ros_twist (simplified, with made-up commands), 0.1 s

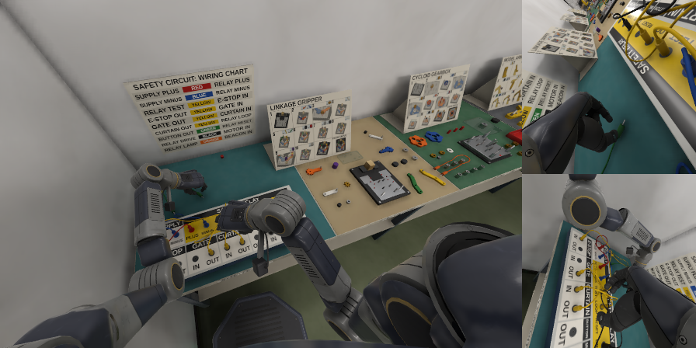R 334 13 177, 21 -4 -98, 36 93 4, 43, tips 15 18 125, 24 76 125, 7 76 125, -10 40 66, -21 39 60. L 582 160 46, 23 7 -97, -28 96 0, 6, tips 15 -32 124, 16 -64 125, 6 -43 69, -10 -40 61, -21 -39 55. Base. Head -11 52. Camera 107 -14 708, 61 -12 -78, -19 -98 0

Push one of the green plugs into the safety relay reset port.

right_twist: {linear: {x: 0.000, y: 0.000, z: 0.000}, angular: {x: 0.00, y: 0.00, z: 0.00}}
right_gripper: {position: 0.043}
right_thumb: {thumb_x: 0.000, thumb_y: 0.000, thumb_z: 0.000}
right_index: {index_x: 0.000, index_y: 0.000, index_z: 0.000}
right_middle: {middle_x: 0.000, middle_y: 0.000, middle_z: 0.000}
right_ring: {ring_x: 0.000, ring_y: 0.000, ring_z: 0.000}
right_little: {little_x: 0.000, little_y: 0.000, little_z: 0.000}
left_twist: {linear: {x: 0.000, y: 0.000, z: 0.000}, angular: {x: 0.00, y: 0.00, z: 0.00}}
left_gripper: {position: 0.012}
left_thumb: {thumb_x: 0.000, thumb_y: 0.000, thumb_z: 0.000}
left_index: {index_x: 0.000, index_y: 0.000, index_z: 0.000}
left_middle: {middle_x: 0.000, middle_y: 0.000, middle_z: 0.000}
left_ring: {ring_x: 0.000, ring_y: 0.000, ring_z: 0.000}
left_little: {little_x: 0.000, little_y: 0.000, little_z: 0.000}
cmd_vel: {linear: {x: 0.000, y: 0.000}, angular: {z: 0.00}}
head: {pan: 0.00, tilt: 0.00}
